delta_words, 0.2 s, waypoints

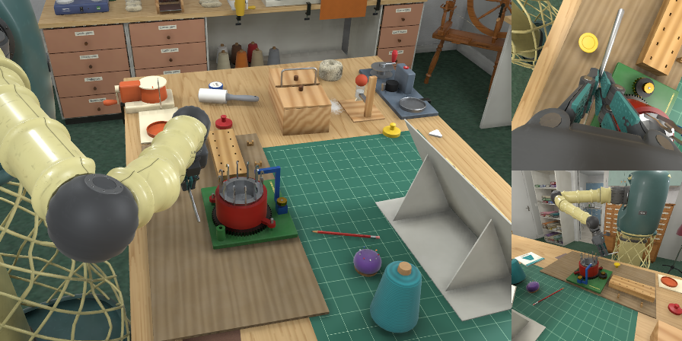R -173 789 1060, -15 91 38, 94 0 35, 7. Base. Camera 919, 0 58 81, 100 0 0

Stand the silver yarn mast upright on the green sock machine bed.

R right 4 up 12 near 12 tipaway 5 tipleft 2 close 7 B501500500
